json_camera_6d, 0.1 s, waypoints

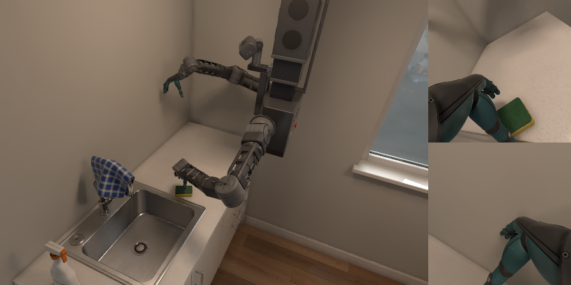R -244 -294 1710, -6 83 55, -91 -27 30, 96, tips 15 -12 123, 21 106 124, 4 106 125, -13 107 122. L -165 228 1581, -8 83 55, 9 56 -83, 92, tips 15 7 125, 21 -100 125, 4 -100 126, -12 -100 122. Base. Camera 2060, 6 -83 -55
{"right": {"position": [-0.244, -0.294, 1.710], "rotation": [-0.402, 0.485, -0.777, -0.914, -0.272, 0.302], "gripper": 0.096, "thumb": [0.015, -0.012, 0.123], "index": [0.021, 0.106, 0.124], "middle": [0.004, 0.106, 0.125], "ring": [-0.013, 0.107, 0.122]}, "left": {"position": [-0.165, 0.228, 1.581], "rotation": [0.993, 0.011, 0.119, 0.093, 0.556, -0.826], "gripper": 0.092, "thumb": [0.015, 0.007, 0.125], "index": [0.021, -0.100, 0.125], "middle": [0.004, -0.100, 0.126], "ring": [-0.012, -0.100, 0.122]}, "base": [0.000, 0.000, 0.000]}

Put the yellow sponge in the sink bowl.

{"right": {"position": [-0.244, -0.294, 1.709], "rotation": [-0.402, 0.485, -0.777, -0.913, -0.272, 0.302], "gripper": 0.096, "thumb": [0.015, -0.012, 0.123], "index": [0.021, 0.106, 0.124], "middle": [0.004, 0.106, 0.125], "ring": [-0.013, 0.107, 0.122]}, "left": {"position": [-0.167, 0.253, 1.598], "rotation": [0.992, 0.003, 0.126, 0.103, 0.558, -0.824], "gripper": 0.092, "thumb": [0.015, 0.007, 0.125], "index": [0.021, -0.100, 0.125], "middle": [0.004, -0.100, 0.126], "ring": [-0.012, -0.101, 0.122]}, "base": [0.000, 0.000, 0.000]}
